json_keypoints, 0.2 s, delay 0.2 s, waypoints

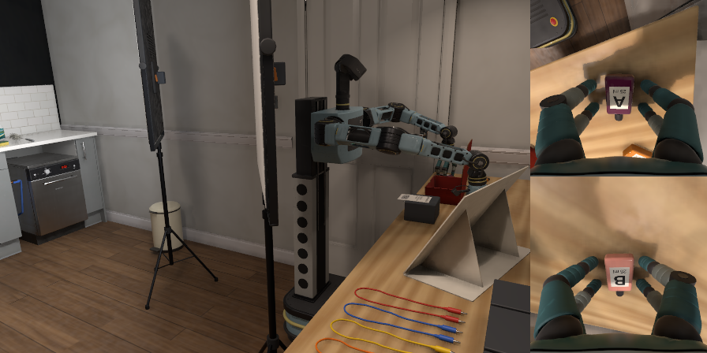R 654 -165 837, 11 6 -99, -48 88 0, 52, tips 19 -34 131, 19 34 131, -19 34 131, -19 -34 131. L 448 451 838, 0 0 -100, 33 94 0, 57, tips 19 37 132, 19 -37 131, -19 -37 131, -19 37 131. Base. Camera 742 -1769 1392, -52 82 -25, 85 53 -4
{"right": {"points": [641.2, -172.2, 956.1, 671.5, -196.5, 837.0, 637.3, -133.0, 837.2], "thumb": [18.7, -34.2, 130.8], "index": [18.6, 34.1, 130.8], "middle": [-18.6, 33.9, 130.9], "ring": [-18.6, -33.6, 130.9]}, "left": {"points": [448.5, 450.8, 957.8, 460.9, 487.0, 837.7, 435.4, 414.3, 837.9], "thumb": [18.5, 36.5, 131.5], "index": [18.6, -36.7, 131.1], "middle": [-18.6, -36.7, 131.1], "ring": [-18.6, 37.2, 131.0]}, "base": [0.0, 0.0, 0.000]}

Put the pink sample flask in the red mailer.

{"right": {"points": [641.1, -170.8, 955.2, 671.6, -195.9, 836.2, 636.6, -132.2, 836.0], "thumb": [18.7, -34.6, 131.3], "index": [18.6, 34.4, 130.8], "middle": [-18.6, 34.2, 130.9], "ring": [-18.6, -34.0, 130.9]}, "left": {"points": [449.1, 451.6, 958.0, 461.7, 487.9, 838.0, 436.1, 415.1, 838.1], "thumb": [18.5, 36.7, 131.5], "index": [18.6, -36.4, 130.9], "ring": [-18.6, 36.9, 131.0]}, "base": [0.1, 0.8, 0.001]}
